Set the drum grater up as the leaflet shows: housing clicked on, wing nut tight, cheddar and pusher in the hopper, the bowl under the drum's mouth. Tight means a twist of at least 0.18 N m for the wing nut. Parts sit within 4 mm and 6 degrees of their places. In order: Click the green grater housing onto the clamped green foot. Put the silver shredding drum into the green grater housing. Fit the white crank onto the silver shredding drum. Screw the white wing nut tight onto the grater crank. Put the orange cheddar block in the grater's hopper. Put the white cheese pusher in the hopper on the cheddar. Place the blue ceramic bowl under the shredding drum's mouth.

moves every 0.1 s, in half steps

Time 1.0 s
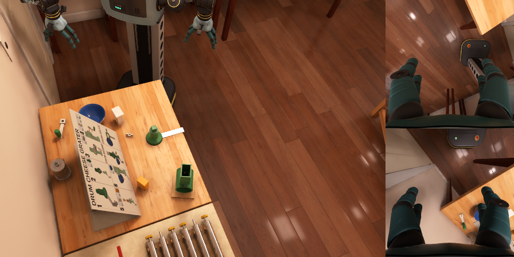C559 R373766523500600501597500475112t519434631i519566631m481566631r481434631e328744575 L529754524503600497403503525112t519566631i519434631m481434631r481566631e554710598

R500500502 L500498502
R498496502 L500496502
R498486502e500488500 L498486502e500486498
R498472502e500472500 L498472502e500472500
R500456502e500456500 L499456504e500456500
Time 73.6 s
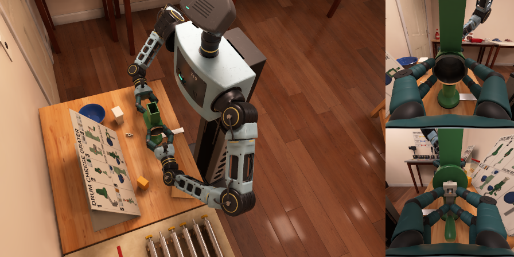C559 R476795450534511407406499466017t519484629i519518630m481509628r481493628e495745551 L488789421460498592592498540050t519533630i519467631m481467631r481533631e560748335

Li506533489m506533489r506467489
Li506533489m506533489r506467489
Li506533489m506533489r506467489
Li506533489m506533489r506467489
Li506533489m506533489r506467489
Li506533489m506533489r506467489
Li506533489m506533489r506467489
R502500500 Li506533489m506533489r506467489
Li506533489m506533489r506467489
Li506533489m506533489r506467489
Li506533489m506533489r506467489
Li506533489m506533489r506467489
Li506533489m506533489r506467489
Li506533488m506533488r506467488
Li506533488m506533488r506467488
R505498495 Li506533489m506533489r506467489
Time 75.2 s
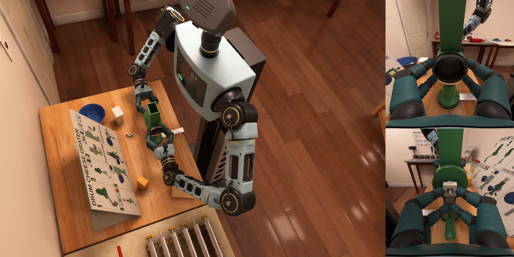C559 R476795449534511407406498466017t519484629i519517630m481509628r481493628e495745551 L488789421460498592592498540050t519533630i519467631m481467631r481533631e560748335

R508498488 Li506532489m506533489r506467489
Li506532489m506533489r506467489
R505500495i501467479m501486493r501513493 Li506532489m506533489r506467489
Li506532489m506533489r506467489
Li506532489m506533489r506467489
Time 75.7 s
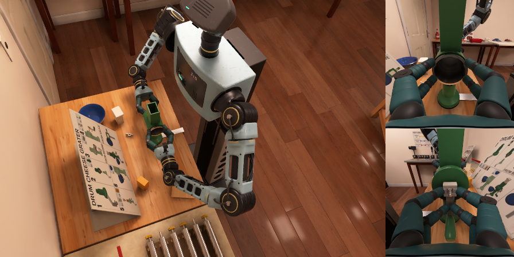C559 R477795448534511407406498466017t519484629i519518630m481509628r481493628e495746550 L488789421460498592592498540050t519533630i519467631m481467631r481533631e560748335

Li506533489m506533489r506467489
Li506533489m506533489r506467489
Li506532489m506533489r506467489
Li506532489m506533489r506467489
Rt500515493i501474486m501490495r501510495 Li506532489m506533489r506467489
Rt500505498i500490496m500496498r500503498 Li506533489m506533489r506467489
Rt500499500i500501500m500501500r500499500 Li506533489m506533489r506467489
Rt500497500i500503500m500503500r500496500 Li506533488m506533488r506467488
R502498502t500495500i500504500m500506500r500494500 Li506532488m506533488r506467488
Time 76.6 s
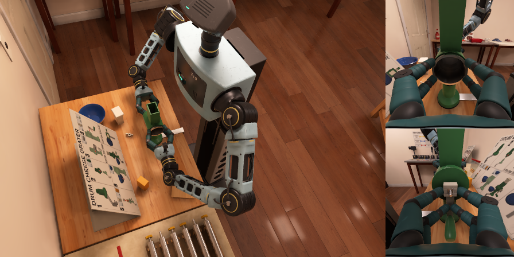C559 R477795448534511407406498466022t519482629i519520630m481509628r481492628e496746550 L488789421460498592592498540050t519533630i519467631m481467631r481533631e560748335

R498498511t500485501i500514501m500519502r500480502e493492505 Li506532489m506533489r506467489
R493496526t500487501i500515500m500519502r500481502 Li506532489m506533489r506467489
R482494548t500492501i500509501r500484502 Li506532489m506533489r506467489
R476490568499496504500t500498501i500502500m500509501r500491501 Li506532489m506533489r506467489
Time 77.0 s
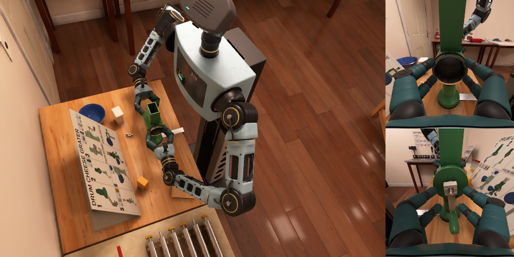C559 R476795451534511407406498466047t519469630i519533630m481527630r481474630e495744552 L488789421460498592592498540050t519533630i519467631m481467631r481533631e560748335

R467484575497486517500r500495501 Li506532489m506533489r506467489
R463478574496474533500 Li506532489m506533489r506467489
R459474563490454557500e443470511 Li506532489m506533489r506467489
R458468546486436578500e423474504 Li506532489m506533489r506467489
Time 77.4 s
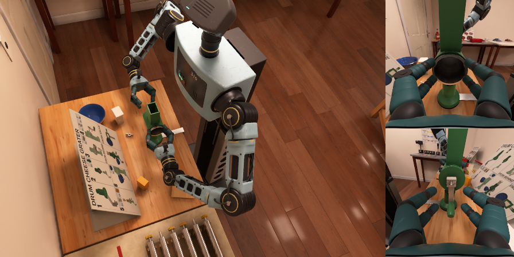C559 R471792462542515410411485456046t519469631i519532631m481531631r481470631e492739554 L488789421460498592592498540050t519533630i519467631m481467631r481533631e560748335

R459466530477420594500e407480495 Li506532489m506533489r506467489
R460464516472410601500e402486486 Li506532489m506533489r506467489
R464466501464406602500e400492476 Li506532489m506533489r506467489
R467468486460402601500 Li506532489m506533489r506467489
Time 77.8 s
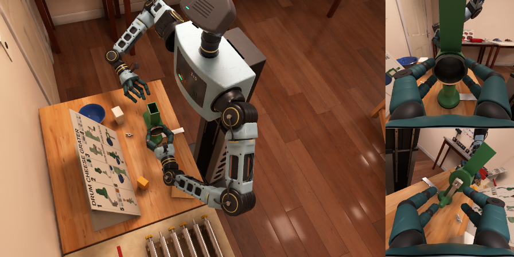C559 R466787465565532431455443431046t519469631i519532631m481531631r481469631e478736553 L488789421460498592592498540050t519533630i519467631m481467631r481533631e560748335

R468472469457402597500 Li506532489m506533489r506467489
R469474453455400596500 Li506532489m506533489r506467489
R470476434454398594500 Li506532489m506533489r506467489
R469478418456396592500 Li506532489m506533489r506467489
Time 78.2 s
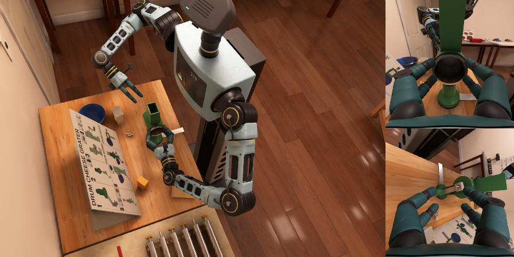C559 R462784461572555458526422443046t519469631i519532631m481531631r481469631e465740545 L488789421460498592592498540050t519533630i519467631m481467631r481533631e560748335

R466480403458392589500 Li506532489m506533489r506467489
R464482395459390587500 Li506532489m506533489r506467489
R464490391460386583500e414536355 Li506532489m506533489r506467489
R464498395464382578500e412502366 Li506532489m506533489r506467489
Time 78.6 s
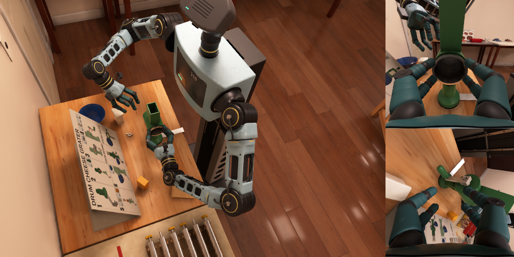C559 R456783447559579482579439491046t519469631i519532631m481531631r481469631e453751526 L488789421460498592592498540050t519533630i519467631m481467631r481533631e560748335

R467516409467378573500e425486380 Li506532489m506533489r506467489
R472534426470374569500 Li506532489m506533489r506467489
R483560450473372562500 Li506532489m506533489r506467489
R495582472474370558500 Li506532489m506533489r506467489
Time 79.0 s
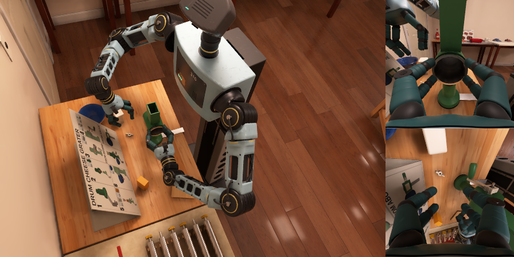C559 R450788434533595498580473554046t519469631i519532631m481531631r481469631e443749510 L488789421460498592592498540050t519533630i519467631m481467631r481533631e560748335

R507602493477370551500 Li507532489m506533489r506467489
R518612509482376546500 Li507532489m507533489r506467489
R521602516487396537500 Li507532489m507533489r507467489
R522584518491422526500 Li507532489m507533489r507467489
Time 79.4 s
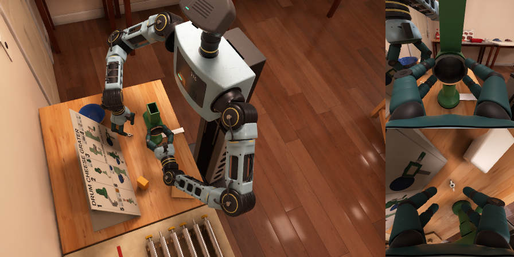C559 R450804434507600502534496594046t519469631i519532631m481531631r481469631e443750508 L488789421460498592592498540050t519533630i519467631m481467631r481533631e560748335

R515554516495452515500 Li507532489m507533489r507467489
R510528510498474509500 Li507532489m507533489r507467489
R505512507 Li507532489m507533489r507467489
Li507532489m507533489r507467489
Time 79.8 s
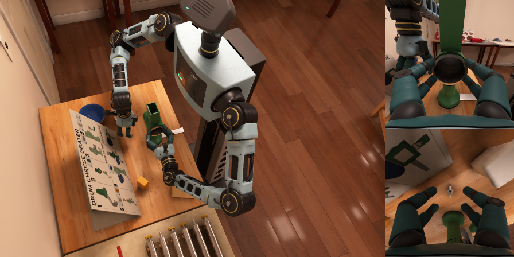C559 R452811435500600501513499599046t519469631i519532631m481531631r481469631e444751510 L488789421460498592592498540050t519533630i519467631m481467631r481533631e560748335

Li507532488m507533488r507467488
Li507532488m507533488r507467488
R500500502t500505500i500495500m500495500r500505500 Li507532489m507533489r507467489
R500512502 Li507532489m507533489r507467489
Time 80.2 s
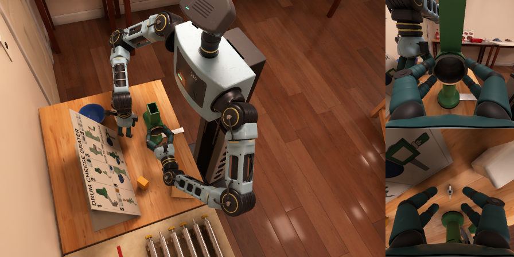C559 R452811435499600501513499599042t519471631i519530631m481529631r481471631e444751510 L488789421460498592592498540050t519533630i519467630m481468631r481533631e560748335

R500526502498502500500t500505500r500505500 Li507532489m507533488r507467489
R501544504t500504500i500496500m500495500r500505500 Li507532489m507533488r507467489
R499556504i500496500 Li507532489m507533488r507467488
R501554504t500503499i500496499m500495499r500505499 Li507532489m507532488r507467488
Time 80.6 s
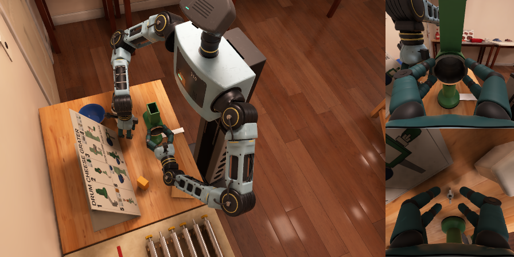C559 R452818435500600500513500599033t519476631i519525631m481524631r481476631e445752510 L488789421460498592592498540050t519534630i519467630m481468631r481533631e560748335

R501542504t500509498i500488497m500488497r500512497 Li507532489m507532488r507467488
R501526504t500501500i500498500m500499500r500501500 Li507532489m507532489r507467489
Rt500498501m500502501r500498501 Li507532489m507532489r507467489
Ri500504502 Li507532489m507532489r507467489
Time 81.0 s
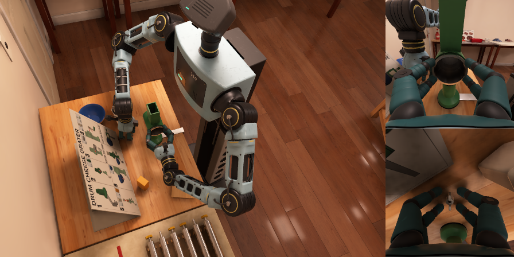C559 R452822435499600500513500599027t519478631i519521630m481521631r481479631e446753510 L488789421460498592592498540050t519533630i519467630m481467631r481533631e560748335

Li507532489m507532489r507467489
Li507532489m507532489r507467489
Rr500499500 Li507532489m507532489r507467489
Rt500506500i500495500m500495500r500506500 Li507532489m507532489r507467489
Li507532489m507532489r507467489
Rt500506500i500495500m500495500 Li507532489m507532489r507467489
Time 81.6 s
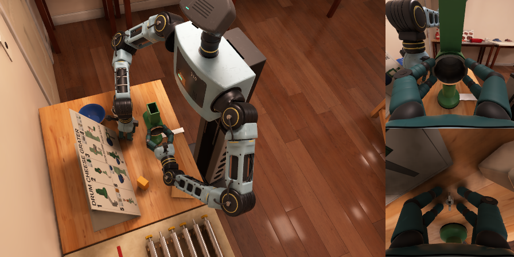C559 R452822435499600500513500599023t519481631i519520631m481520631r481481631e446753510 L488789421460498592592498540050t519533630i519467630m481467631r481533631e560748335

Rt500506500i500495500m500495500r500506500 Li507532489m507532489r507467489
Rt500506500i500495500m500495500r500506500 Li507532489m507532489r507467489
Rt500506500i500495500m500495500 Li507532489m507532489r507467489
Rt500506500i500495500m500495500r500506500 Li507532489m507532489r507467489
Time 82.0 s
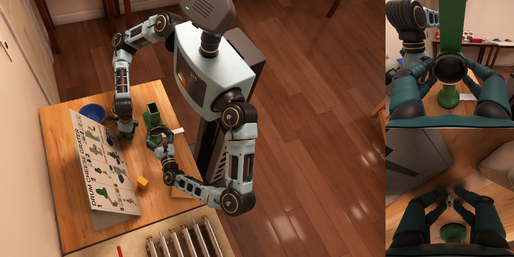C559 R452822435499600500513500599011t519488631i519515631m481515631r481487631e446753510 L488789421460498592592498540050t519533630i519467630m481467631r481533631e560748335

Rt500506500i500495500m500495500r500506500 Li507532489m507532489r507467489
Rt500506500i500495500m500495500r500506500 Li507532489m507532489r507467489
Rt500505500i500495500m500495500r500506500 Li507532489m507532489r507467489
R500498502i500495500m500499500r500501500 Li507532489m507532489r507467489
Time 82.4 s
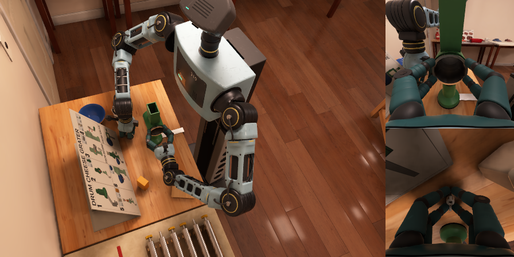C559 R452822435499600500513500599000t519494632i519510631m481511632r481492632e446753510 L488789421460498592592498540050t519533630i519467630m481467631r481533631e560748335

R500492502i500495500 Li507532489m507532489r507467489
R500484502t500506497i500493497m500491496r500510496 Li507532489m507532489r507467489
R501466504t500514493i500482490m500478489r500522488 Li507532489m507532489r507467489
R501452504t500516490i500478486m500475486r500526485 Li507532489m507532489r507467489
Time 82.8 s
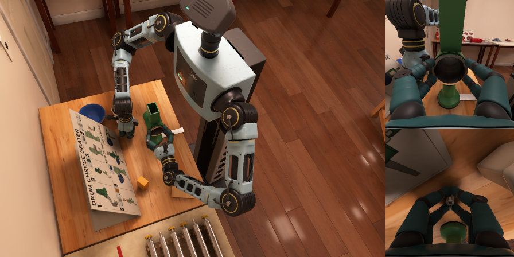C559 R451820436499600500513500599000t519496631i519507631m481508631r481494631e446753510 L488789421460498592592498540050t519533630i519467630m481467631r481533631e560748335

R503448504t500515491m500477487r500523486 Li507532489m507532489r507467489
R502452502t499515491i500477486m500476486r500524485 Li507532489m507532489r507467489
R502468502t499517490i500474483m500473483r500527482 Li507532489m507532489r507467489
Rt499516491i500476485m500475485r500526484 Li507532489m507532489r507467489
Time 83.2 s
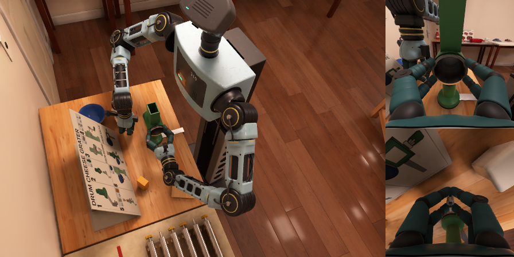C559 R452813436499600500513500599000t519497630i519507631m481509631r481494631e445751511 L488789421460498592592498540050t519533630i519467630m481467631r481533631e560748335

Rt500514492i500478487m500477487r500524486 Li507532489m507532489r507467489
Li507532489m507532489r507467489
R500498502 Li507532489m507532489r507467489
Li507532489m507532489r507467489
R500496500500502498500 Li507532489m507532489r507467489
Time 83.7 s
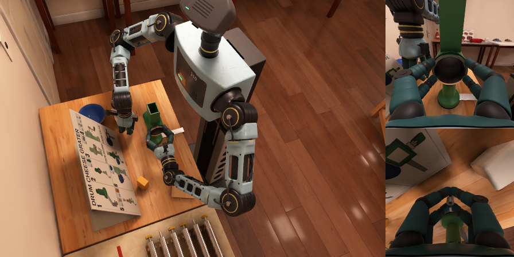C559 R452812436499600500513500599000t519497630i519507631m481509631r481494631e444750511 L488789421460498592592498540050t519533630i519467630m481467631r481533631e560748335

R501486492499512492500 Li507532489m507532489r507467489
R503470481499528482500 Li507532489m507532489r507467489
R506446464500554465500 Li507532489m507532489r507467489
R507426450503578449500 Li507532489m507532489r507467489
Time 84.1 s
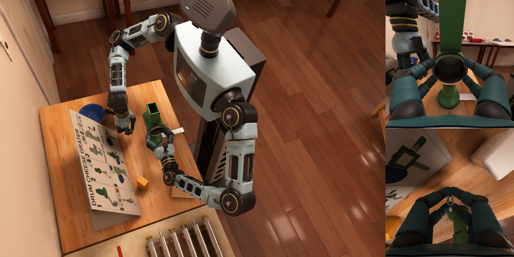C559 R452808432510600499529498596000t519497630i519507631m481509631r481494631e444751510 L488789421460498592592498540050t519533630i519467630m481467631r481533631e560748335

R507416440504598436500 Li507532489m507532489r507467489
R507416440507608428500t500516491i500476485m500474485r500527483 Li507532489m507532489r507467489
R507428448508614423500t500518489i500473482m500471482r500529480 Li507532489m507532489r507467489
R505442462510616421500t500520488i500470480m500469480r500532478 Li507532489m507532489r507467489
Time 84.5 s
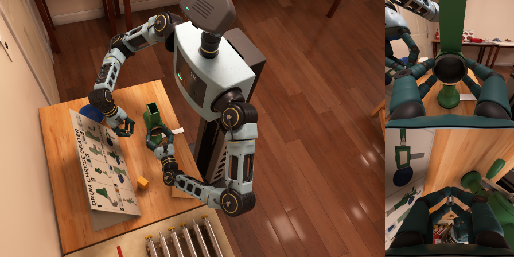C559 R455795423541590487572477566000t519497630i519507631m481509631r481494631e444752505 L488789421460498592592498540050t519534630i519467630m481467631r481533631e560748335

R505460481509616417500 Li507532489m507532489r507467489
R502472500506614413500 Li507532489m507532489r507467489
R500482522503610408500 Li507532489m507532489r507467489
R498486543501606404500 Li507532489m507532489r507467489
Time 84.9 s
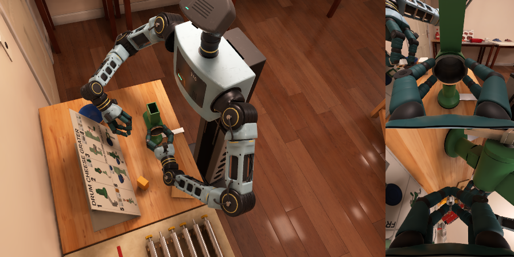C559 R456790422562567458577439518000t519497630i519507631m481509631r481494631e450756513 L488789421460498592592498540050t519533630i519467630m481467631r481533631e560748335

R498484565499600398500 Li507532489m507532489r507467489
R500478586498592392500 Li507532489m507532489r507467489
R507470604501582386500 Li507532489m507532489r507467489
R514466617504574379500e605460619 Li507532489m507532489r507467489
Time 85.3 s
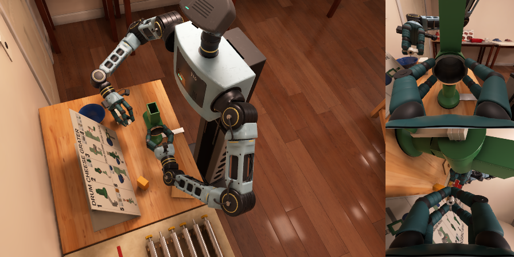C559 R457785433561531427534407489000t519497630i519507631m481509631r481494631e463754532 L488789421460498592592498540050t519533630i519467630m481467631r481533631e560748335

R527470625514564375500e600444610 Li507532489m507532489r507467489
R539478625521554372500e605442594 Li507532489m507532489r507467489
R555498620535544371500e615450574 Li507532489m507532488r507467488
R567518610544538374500e630464553 Li507532489m507532488r507467488
